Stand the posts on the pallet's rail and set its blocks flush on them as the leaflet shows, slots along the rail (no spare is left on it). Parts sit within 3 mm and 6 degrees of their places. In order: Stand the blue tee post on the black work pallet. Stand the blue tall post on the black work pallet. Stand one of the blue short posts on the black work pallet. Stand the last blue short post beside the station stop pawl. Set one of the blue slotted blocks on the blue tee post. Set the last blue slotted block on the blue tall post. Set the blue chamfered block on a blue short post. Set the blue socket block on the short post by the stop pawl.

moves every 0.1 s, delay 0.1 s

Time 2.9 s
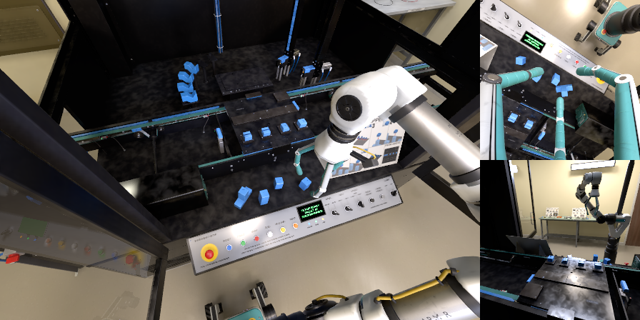C555 R552631322500600500405500467068t500459700i535520700m465520700e610584258

B521432518
B521431518
B520432518
B519435517
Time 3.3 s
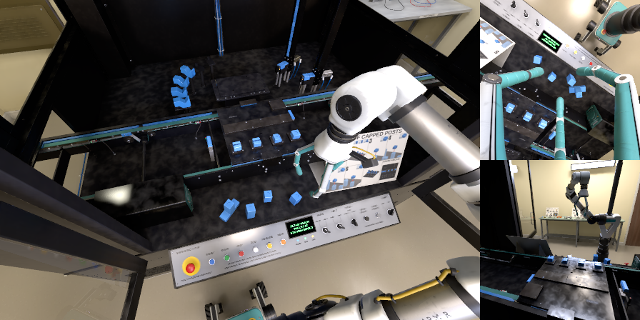C555 R551631321500600500405500467068t500459700i535520700m465520700e609584257

B519438516
B518442516
B516446515
B514452513
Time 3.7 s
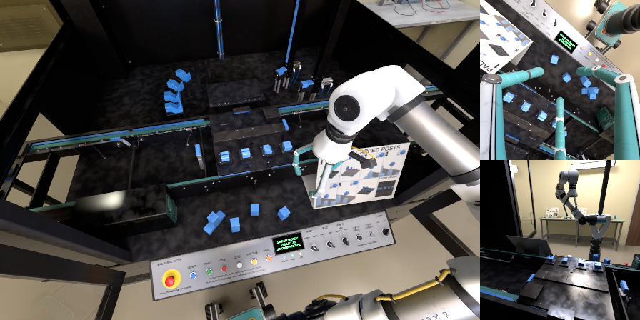C555 R550631321500600500406500467068t500459700i535520700m465520700e607584257

B513458511
B510465509
B508473507
B505482505
